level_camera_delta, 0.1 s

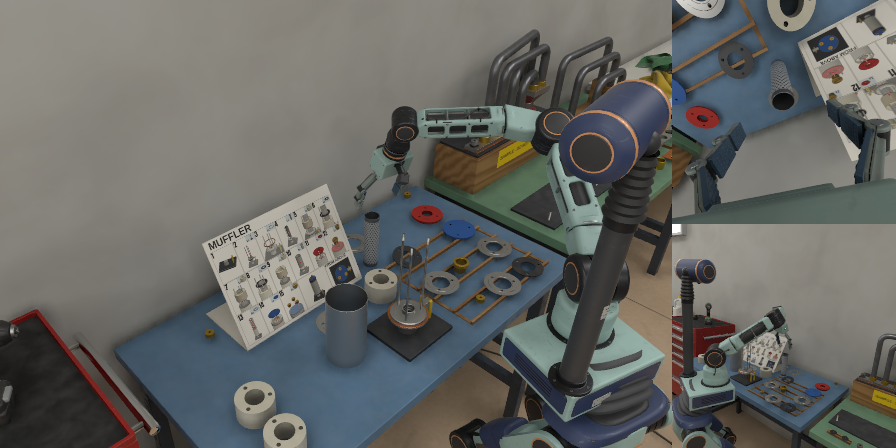R 113 898 1439, -19 94 29, -83 0 -55, 121. Base. Camera 1144, 0 57 82, 100 0 0

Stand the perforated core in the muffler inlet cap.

R499501499501500500500
